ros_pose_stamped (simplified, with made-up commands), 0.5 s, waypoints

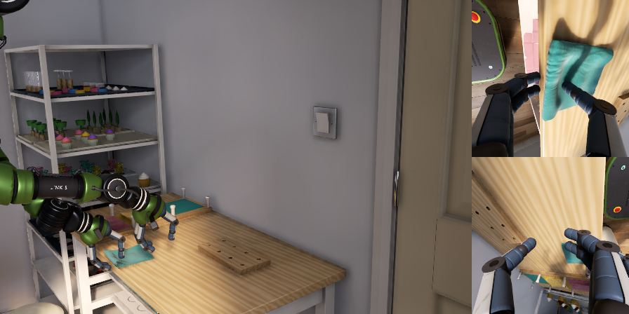R 428 -188 882, 34 20 -92, -92 28 -28, 44, tips 0 -31 146, 12 30 147, -12 30 147. L 353 -14 785, 40 -2 -92, 92 -6 40, 33, tips 0 27 145, 12 -23 146, -12 -23 146. Base. Camera -136 -1302 1383, 59 78 -21, 80 -61 -3
right_pose: {position: {x: 0.4284, y: -0.1881, z: 0.8821}, orientation: {x: -0.601, y: 0.773, z: -0.026, w: 0.201}}
right_gripper: {position: 0.0443}
right_thumb: {thumb_x: 0.0000, thumb_y: -0.0314, thumb_z: 0.1457}
right_index: {index_x: 0.0115, index_y: 0.0299, index_z: 0.1467}
right_middle: {middle_x: -0.0115, middle_y: 0.0302, middle_z: 0.1466}
left_pose: {position: {x: 0.3533, y: -0.0141, z: 0.7848}, orientation: {x: 0.714, y: 0.670, z: 0.141, w: 0.146}}
left_gripper: {position: 0.0331}
left_thumb: {thumb_x: 0.0000, thumb_y: 0.0269, thumb_z: 0.1450}
left_index: {index_x: 0.0115, index_y: -0.0234, index_z: 0.1460}
left_middle: {middle_x: -0.0115, middle_y: -0.0231, middle_z: 0.1459}
base: {forward: 0.0000, left: 0.0000, turn_left: 0.000}

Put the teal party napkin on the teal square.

right_pose: {position: {x: 0.4290, y: -0.1885, z: 0.8824}, orientation: {x: -0.601, y: 0.773, z: -0.026, w: 0.201}}
right_gripper: {position: 0.0450}
right_thumb: {thumb_x: 0.0000, thumb_y: -0.0316, thumb_z: 0.1458}
right_index: {index_x: 0.0115, index_y: 0.0303, index_z: 0.1468}
right_middle: {middle_x: -0.0115, middle_y: 0.0303, middle_z: 0.1465}
left_pose: {position: {x: 0.3524, y: -0.0143, z: 0.7835}, orientation: {x: 0.714, y: 0.668, z: 0.145, w: 0.150}}
left_gripper: {position: 0.0337}
left_thumb: {thumb_x: 0.0000, thumb_y: 0.0263, thumb_z: 0.1461}
left_index: {index_x: 0.0115, index_y: -0.0247, index_z: 0.1470}
left_middle: {middle_x: -0.0115, middle_y: -0.0247, middle_z: 0.1469}
base: {forward: 0.0000, left: -0.0004, turn_left: 0.000}
